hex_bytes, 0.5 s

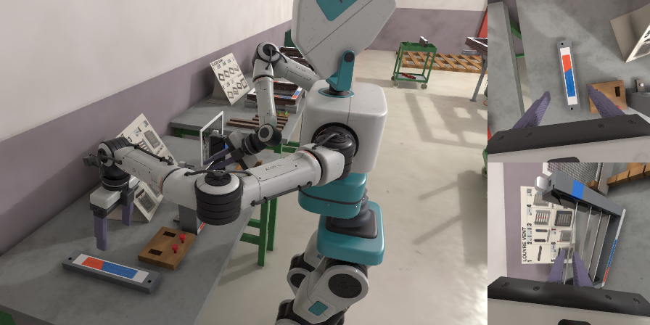R -108 570 1041, -78 57 25, 54 82 -18, 19. L -337 599 701, -19 98 6, 30 0 95, 95. Base. Camera 772, 1 47 88, 100 -2 0

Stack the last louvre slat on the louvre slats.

9988725645CB80F7F5D9C800800800800800800424800800800
